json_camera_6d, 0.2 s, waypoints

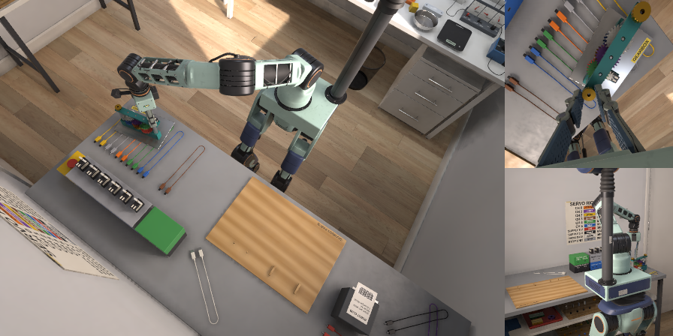R -390 -189 1158, -11 39 91, -40 -86 32, 25. Base. Camera 1173, 11 -40 -91
{"arm": {"position": [-0.390, -0.189, 1.158], "rotation": [-0.910, 0.329, -0.251, -0.399, -0.858, 0.323], "gripper": 0.025}, "base": [0.000, 0.000, 0.000]}

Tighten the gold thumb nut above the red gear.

{"arm": {"position": [-0.390, -0.189, 1.158], "rotation": [-0.910, 0.329, -0.251, -0.399, -0.858, 0.323], "gripper": 0.039}, "base": [0.000, 0.000, 0.000]}
